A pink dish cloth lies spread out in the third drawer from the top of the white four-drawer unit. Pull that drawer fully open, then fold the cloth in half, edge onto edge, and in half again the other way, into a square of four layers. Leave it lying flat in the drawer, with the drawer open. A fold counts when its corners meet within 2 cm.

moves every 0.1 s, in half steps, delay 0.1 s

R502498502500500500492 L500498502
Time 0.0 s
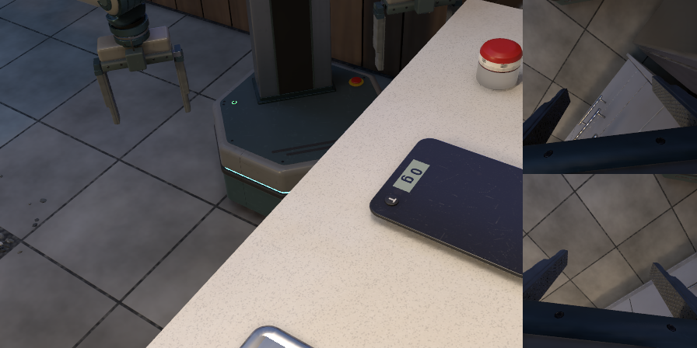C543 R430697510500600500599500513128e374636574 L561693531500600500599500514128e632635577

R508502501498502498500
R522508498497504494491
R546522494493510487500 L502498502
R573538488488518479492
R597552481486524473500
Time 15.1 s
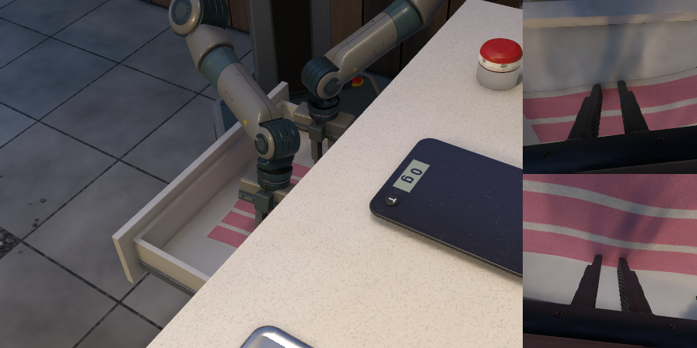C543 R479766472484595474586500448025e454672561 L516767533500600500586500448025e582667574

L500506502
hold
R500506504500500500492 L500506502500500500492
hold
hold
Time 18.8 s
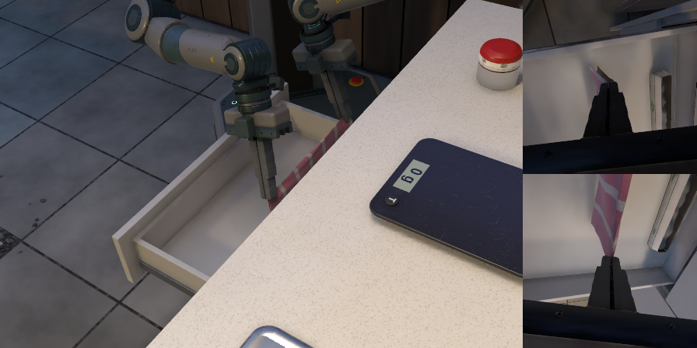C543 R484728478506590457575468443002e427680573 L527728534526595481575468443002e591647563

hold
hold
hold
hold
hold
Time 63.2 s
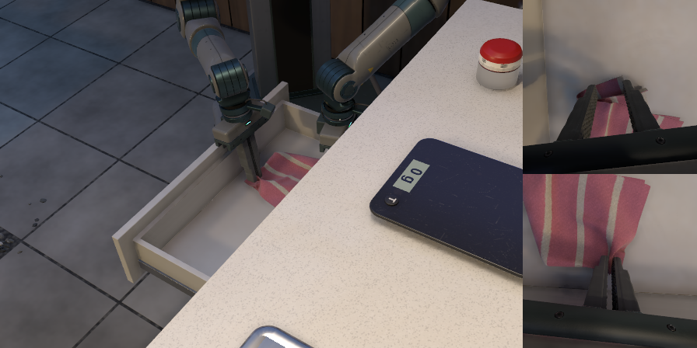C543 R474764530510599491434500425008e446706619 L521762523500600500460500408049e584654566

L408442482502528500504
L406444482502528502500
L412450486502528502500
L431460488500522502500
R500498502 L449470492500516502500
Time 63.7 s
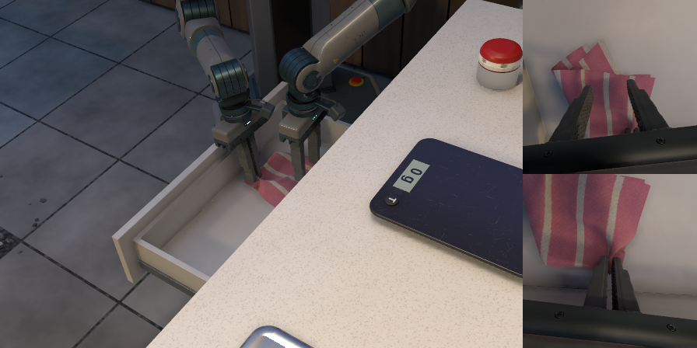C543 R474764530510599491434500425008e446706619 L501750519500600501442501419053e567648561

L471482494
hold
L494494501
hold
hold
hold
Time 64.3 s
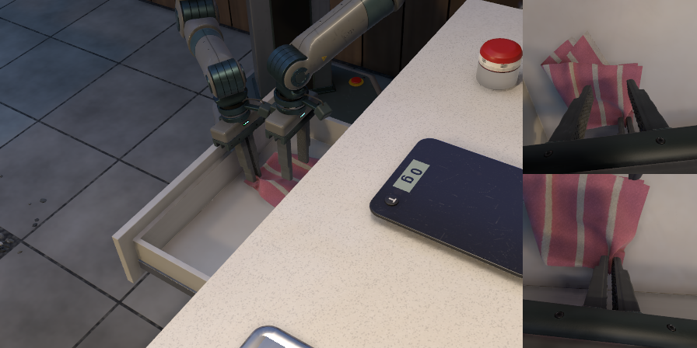C543 R474764531512599490433501425008e445706619 L498748518498600501439500421053e564648561

R502500502498498500500 L506502499498500498488
R502500502494498497500 L516508497498500498469
R502498500489498491500e484504520 L534522493
R502498500485498489500 L545534490500500498460e513512507
R502498500487500489500 L551548489500500498460e511518511
R502498502489500491500 L549556490500500500460
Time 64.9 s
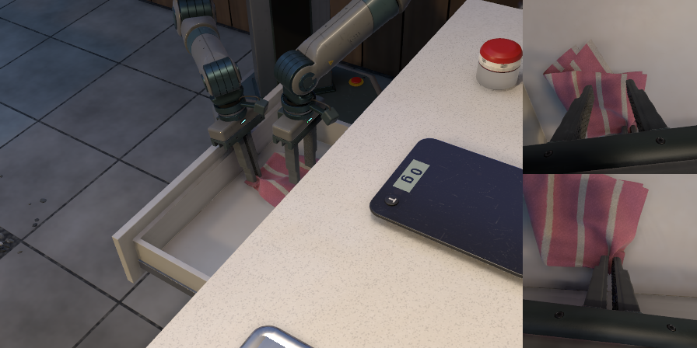C543 R474764530517597485434499425008e443707622 L503752516499600501439500421035e565649561

L544560494500500500487
L534560497
L522550500
L512540501
L506528501
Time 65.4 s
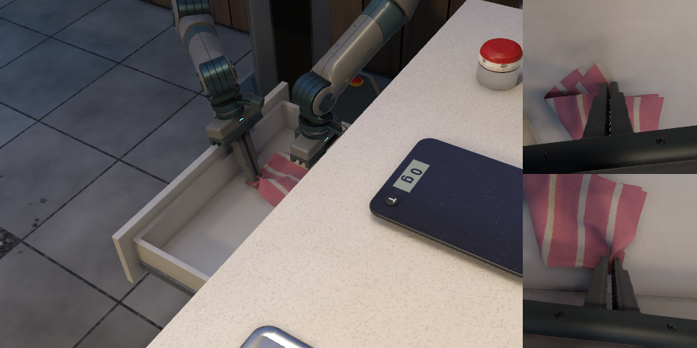C543 R474764530520596481434499425008e442707626 L510764515500600501439501421003e565655565

R502498502500500498500 L504520504
R504500502 L507512507
R506500503498498498500 L513504513
R508498505498498498500 L522504520
R508498505496498496500 L528504526
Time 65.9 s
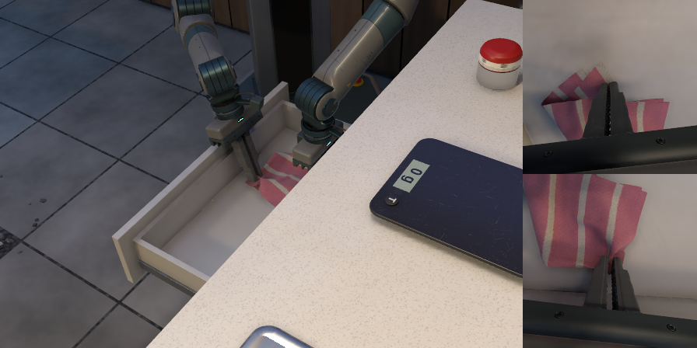C543 R475765531521596481435499424008e442707626 L511767516500600501439500421003e564657566

R510498505496498496500 L531504527
R510498505495498494500 L531504527500500500506
R508498505 L526502526
R507498505 L522500520500500500518
R504498504498500498500 L511490513
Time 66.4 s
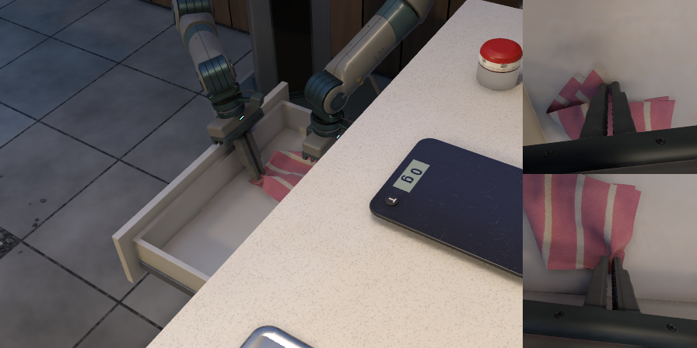C543 R476765532524595479435499424008e442707629 L516767521499600501439500421021e574657566

L498480504500500500521e507484491
L477466494
L454456484502500502509
L435454474502500504500
L427460468
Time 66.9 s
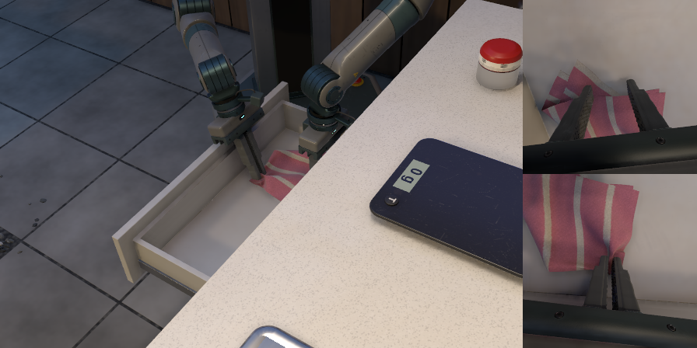C543 R477764532525594478435499424008e442708629 L513762520499600501439500421053e575654564

L433468472502500504500
L450476480
L473486488
L488492495
hold
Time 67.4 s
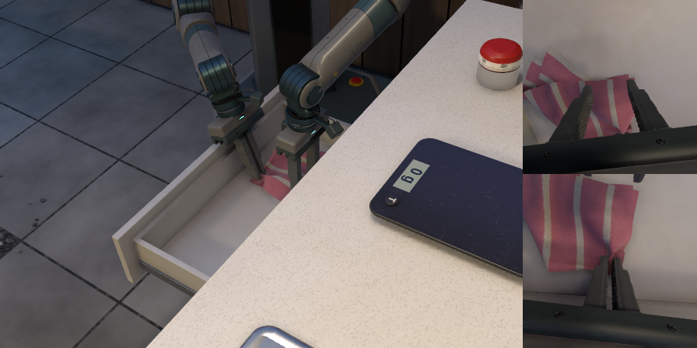C543 R477765532525594478435499424008e442708629 L502757515497600503439500421053e562652563

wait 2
L510504503
L520510504
L537522509500498500500
R502496500500500498500 L547532510
L547538512
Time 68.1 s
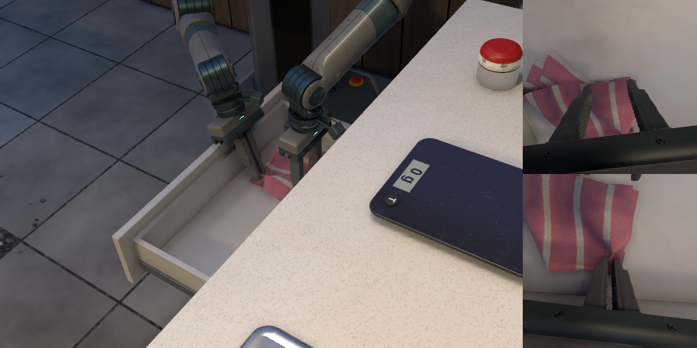C543 R477765532525594478435499424008e442708629 L505759515497600503439500420053e565654564

L541540510
L527536508498500500500
L517530507
R498498500 L508518505
R496498496 L504508502
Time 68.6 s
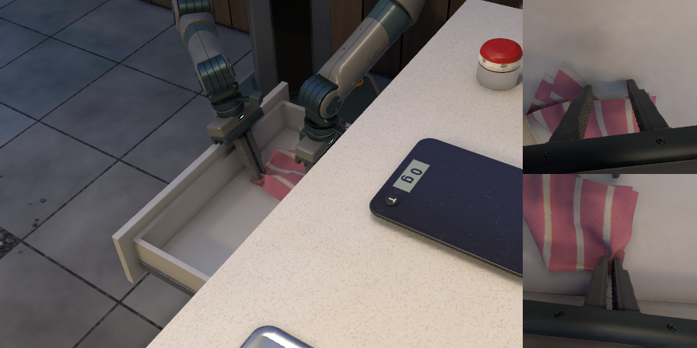C543 R477764532526594478435500424008e442708629 L511767517497600502440500420053e568658566

R491498491500502498500
R487498485500504498500
R484498483500504500500 L502504502
R485496485500504500500
R489496489 L502500500e498496498
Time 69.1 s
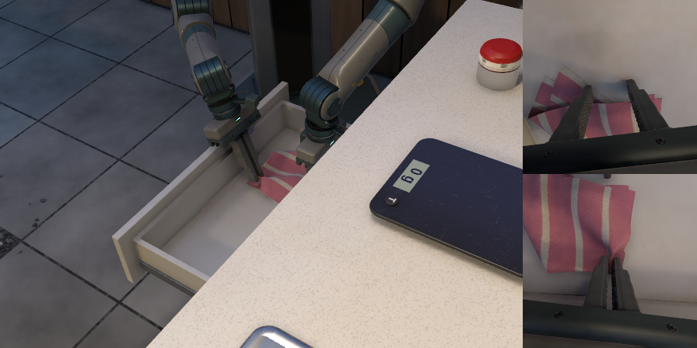C543 R475764529526594478434500425008e441707627 L512767517497600502440500420053e567658566

R493496493 L500492500
R498498496498502500500 L490480497
L475464492
L455456486
L440456483
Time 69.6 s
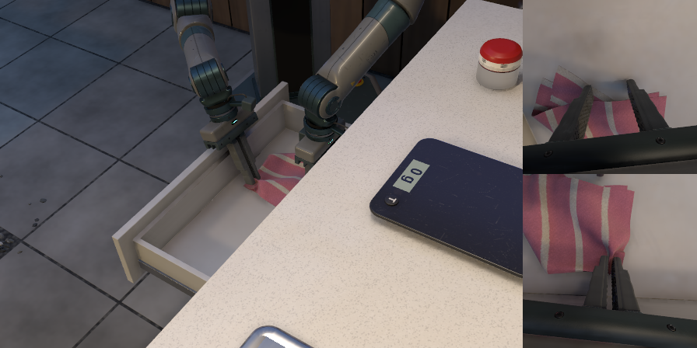C543 R473764528526594477433500426008e441707627 L510765516497600502440500420053e567656565

L438466483
L450476484
L471486492
hold
hold
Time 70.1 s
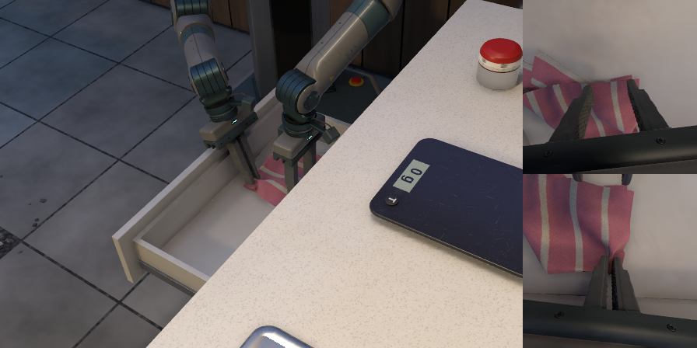C543 R473764528526594477433500426008e441707627 L500759513497600502440500420053e557653564

hold
hold
hold
L498504500
L498510498
L494520497
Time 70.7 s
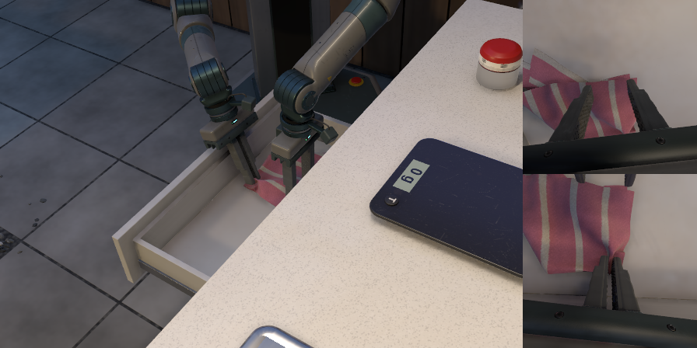C543 R473764528526594477433500426008e441707627 L499759512497600502440500420053e556653565

L494528497
L494532497500500500500
L496532500
L500524500
L502516502
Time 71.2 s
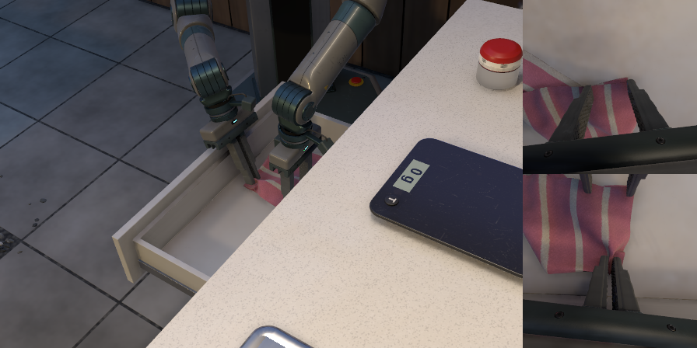C543 R473764528526594477433500426008e441707627 L498766512497600503440500420053e546657569

L500508502
hold
hold
L502502502
hold
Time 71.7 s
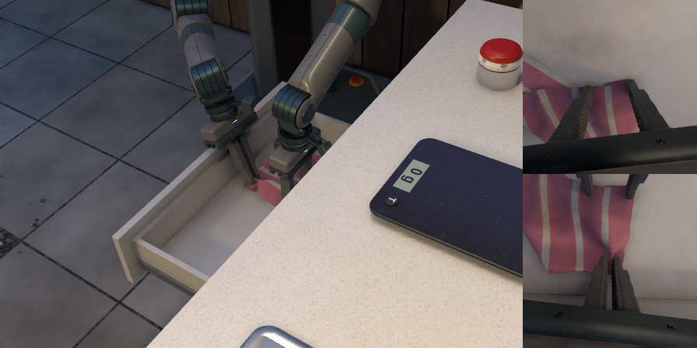C543 R473764528526594477433500426008e441707627 L498767511497600503439500420053e544657569

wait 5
L502504502
hold
L502502504498500500490
hold
L505502506498500500490
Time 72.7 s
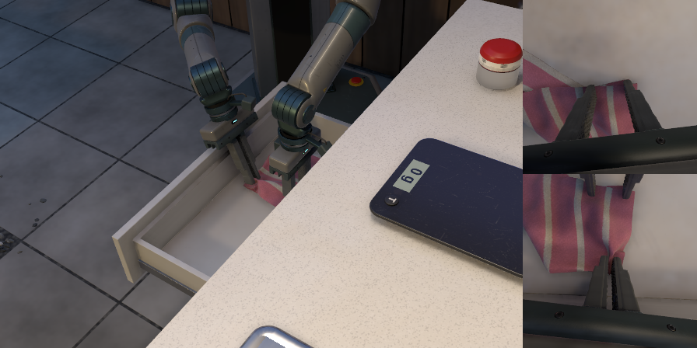C543 R473764528526594477433500426008e441707627 L498767512498600503439501420043e544657570

L507504507498500502490
L507502507498500502490
L509504509500500500490
L507504507500500500490
L509504509
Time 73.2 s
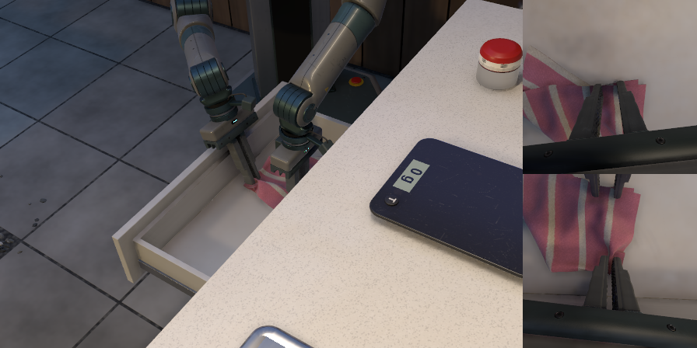C543 R473764528526594477433500426008e441707627 L499767513497600503439501420013e547658569

L507504507498502500493
L507502507498504500493
L505504506498504500495
L505504506500500500500
L504504504500496500500
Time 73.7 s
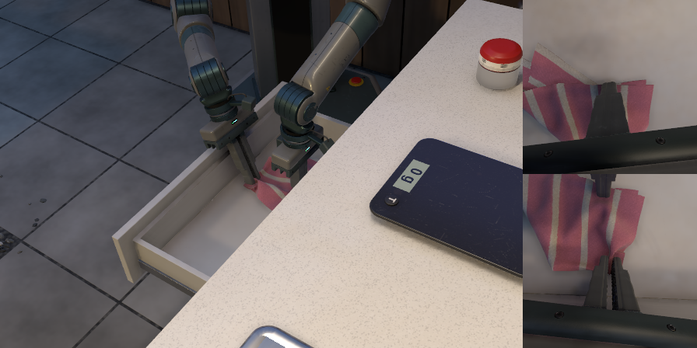C543 R473764528526594477433500426008e441707627 L499767513497600502438500421000e549658568

hold
hold
hold
L505498506500500500510
L508492505498500498507
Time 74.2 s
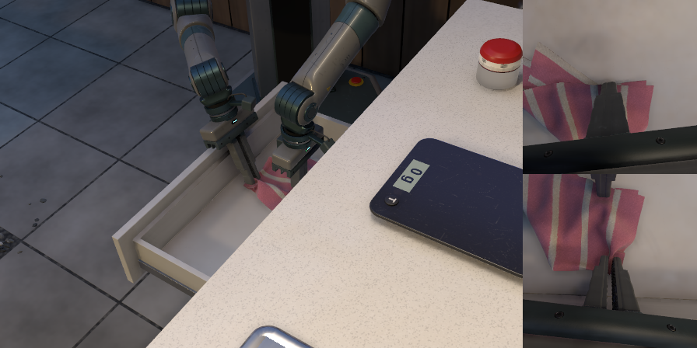C543 R473764528526594477433500426008e441707627 L499767513497600502440500420000e549658568

R500498500500500502500 L523486510
L537482513
L558484521498500498500
R502498502 L568492524
L564504522
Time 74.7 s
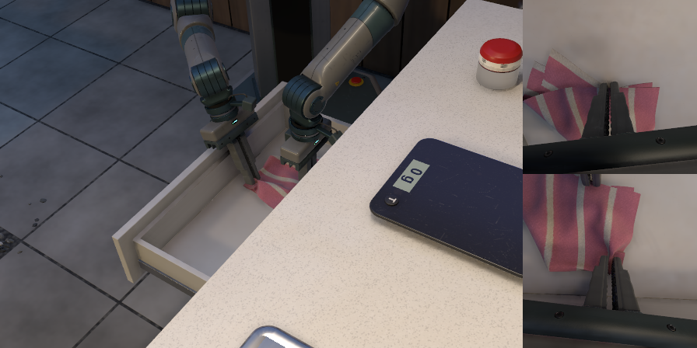C543 R473764528525594477433500426008e441707627 L506765516499600501439500420004e560657566

L550514520
L531520513
R500498502 L521518510
R502498504 L519512508
R505498506500498500500 L525508512
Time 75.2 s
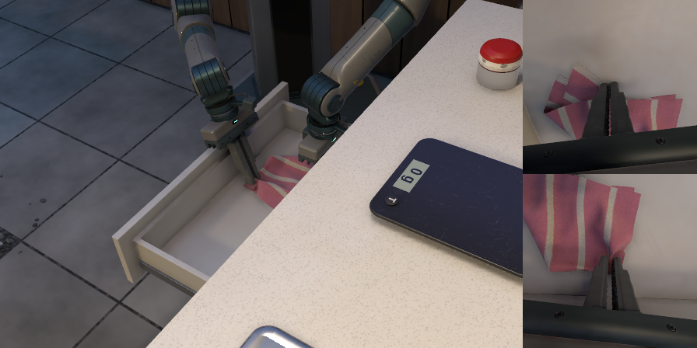C543 R473764528525594477433500426008e442707627 L514767519498600501439500420004e571658567

R507500509 L538508517e534500501
R509500511500496500500 L546508522e546498502
R511500513500496500500 L554508525
R513500515500496500500 L557508527
R513500515500496500500 L559508527
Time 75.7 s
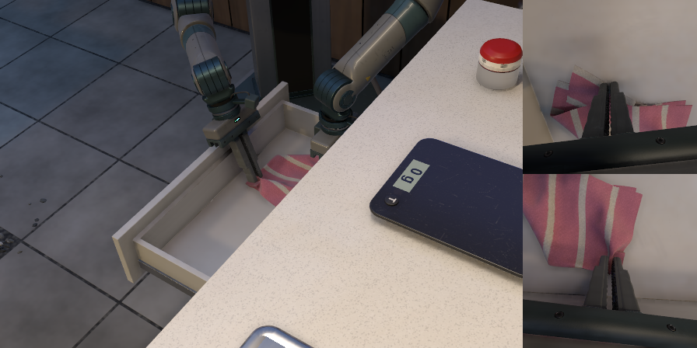C543 R475764530525594477434500425008e442707628 L521767522498600501440499420004e579658567

R513500515500496500500 L557508527500500500505
R511498513500496500500 L550508526
R509498511500496500500 L540504521500500500511
L523496514
L505484506502500498515
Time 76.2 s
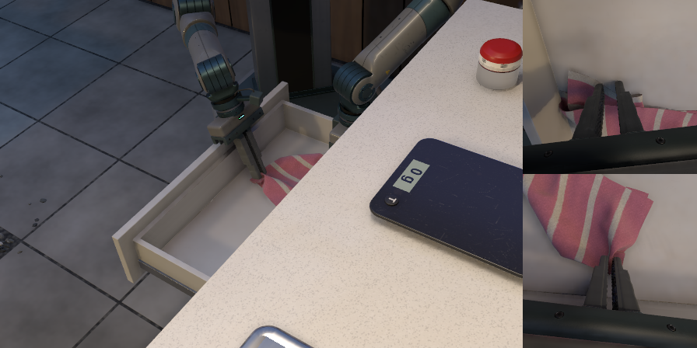C543 R477764532526594478436500423008e442708630 L530767526498600501440499420018e591657569

R502500502 L475470492
R500502502e493498495 L446460479500500500514
R500504502 L419460465
R500506500 L400466457500500500506
R500506500 L393470451e376488479
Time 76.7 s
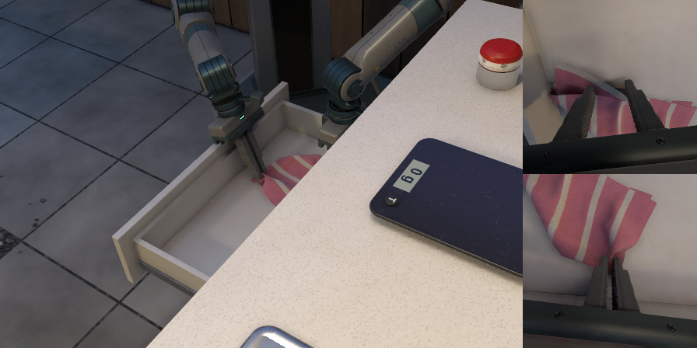C543 R477765533526594478437500423008e442708630 L522762522498600501440500420053e587655566

R500506500 L395474453e372486485
R500504502 L416478461
R500504502 L439482473
L467488485
hold
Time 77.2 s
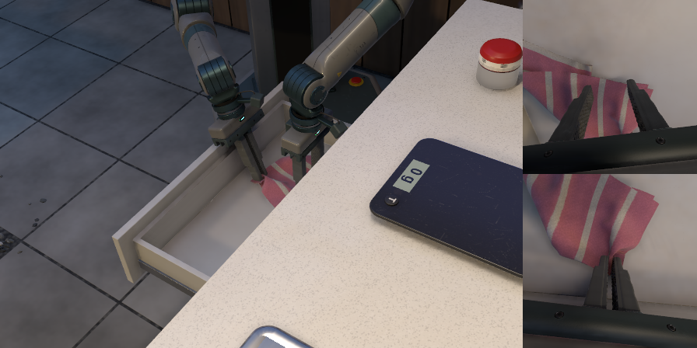C543 R477766532526594478437500423008e441708630 L504757514499600502440501420053e562653563

hold
hold
hold
R502504502500504500503
R504504504500510500513
R508504503502518500500
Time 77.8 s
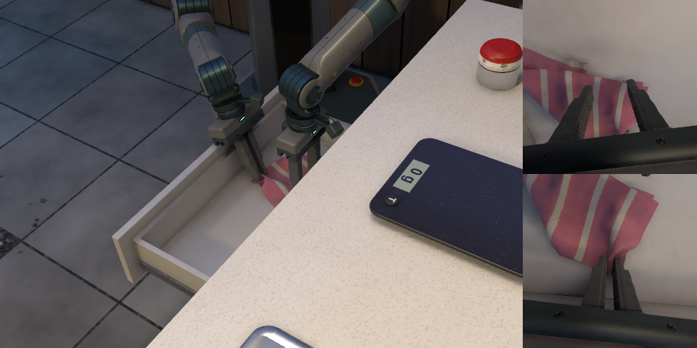C543 R478766532526594478436500423020e442708630 L503757513499600501440500420053e561652563

R510506505502522500510
R510506505502520500500
R508506505500518500509
R508506505500514500500
R507506505500514500500
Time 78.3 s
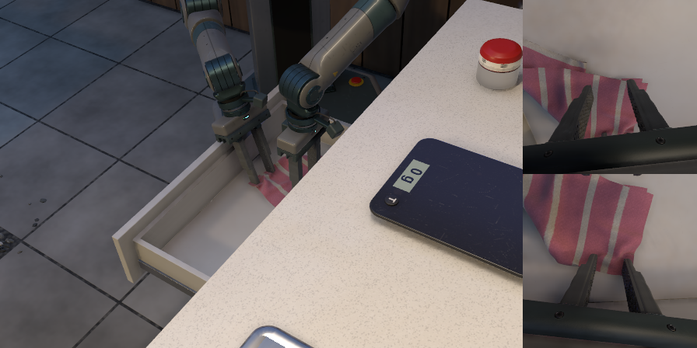C543 R479766533523594474426499433040e448708633 L503757513498600501440500420053e561652563

R507506505502510500500
R505504506502508500500
R505496506502506498500
R505484506
R504468504
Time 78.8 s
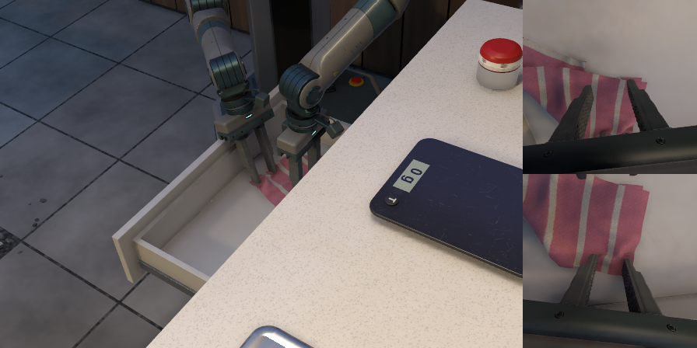C543 R480766533521594473422500437040e450709634 L503757513498600501440500420053e561653563

R504452502e499498490
R504452500
R502462502
R502478502
hold
